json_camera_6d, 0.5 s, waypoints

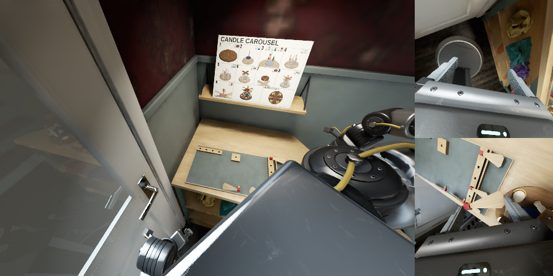R 469 108 676, -42 57 71, 85 -3 53, 88. L -110 407 563, 9 49 87, 72 -64 28, 110. Base. Head -38 47. Camera 749, 0 -69 -73
{"right": {"position": [0.469, 0.108, 0.676], "rotation": [-0.322, -0.822, 0.470, 0.850, -0.033, 0.525], "gripper": 0.088}, "left": {"position": [-0.110, 0.407, 0.563], "rotation": [-0.690, -0.596, 0.411, 0.718, -0.636, 0.282], "gripper": 0.110}, "base": [0.000, 0.000, 0.000], "head": [-0.664, 0.814]}

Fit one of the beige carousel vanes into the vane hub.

{"right": {"position": [0.606, 0.096, 0.633], "rotation": [-0.485, -0.872, -0.056, 0.719, -0.435, 0.542], "gripper": 0.086}, "left": {"position": [-0.111, 0.407, 0.564], "rotation": [-0.690, -0.596, 0.411, 0.718, -0.637, 0.282], "gripper": 0.110}, "base": [0.000, 0.000, 0.000], "head": [-0.664, 0.814]}
